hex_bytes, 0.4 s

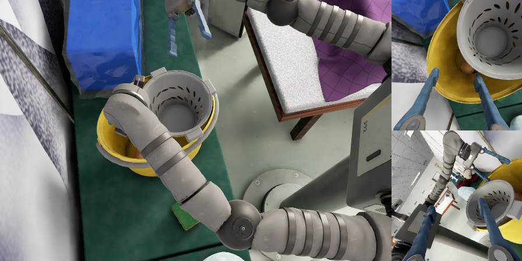R -9 711 568, 13 15 -98, -75 66 0, 112. L -175 828 364, -17 96 24, 90 25 -35, 94. Camera 1127, 2 92 39, 100 -2 0

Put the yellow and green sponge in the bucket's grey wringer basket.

8008008008008008001927809865FE79878B6AE3EC
